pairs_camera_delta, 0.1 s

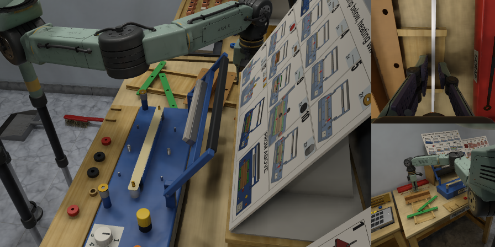R 181 -99 1094, 4 76 64, 95 18 -27, 18. Base. Camera 660, -4 -77 -64

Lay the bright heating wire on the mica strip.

position x=+0 y=+0 z=+0 rotation rx=-0.1 ry=+0.1 rz=+0.0 grip=-18 | base forward=+0 left=+0 turn_left=+0.0
